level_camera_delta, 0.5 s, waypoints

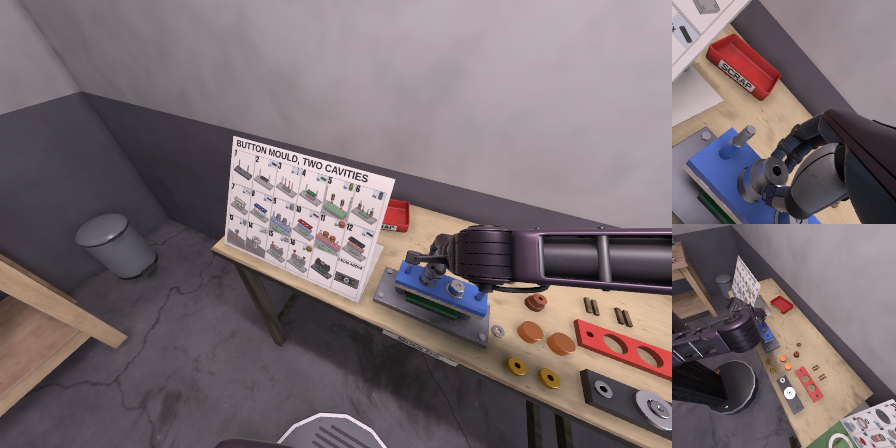R 198 420 278, 0 100 0, 29 0 96, 20, tips 12 23 104, 20 57 106, 5 54 105, -9 36 47, -18 35 43. Base. Camera 559, 0 72 69, 100 0 0

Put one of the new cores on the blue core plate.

R500506500500501500486t502515495i498490497m499494497r501499501l501499501 B500500500
